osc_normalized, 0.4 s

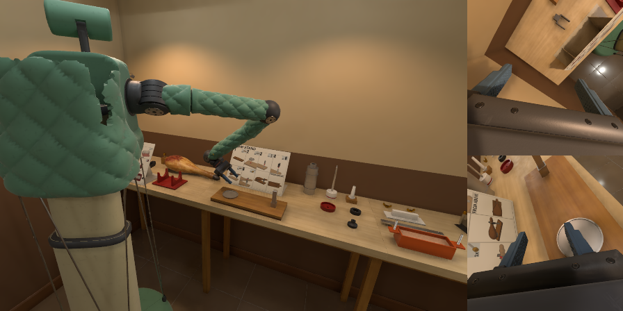R 313 -634 121, -40 -71 -59, -73 63 -26, 65. L 947 183 586, 0 -8 -100, -100 7 0, 110. Base. Camera -911 -474 695, 94 -12 -32, -12 -99 3

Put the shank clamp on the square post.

[0.428, 0.439, 0.045, 0.073, -0.223, -0.112, -0.17, 0.001, 0.001, -0.001, 0.000, 0.000, 0.000, -1.00, 0.000, 0.000, 0.000]
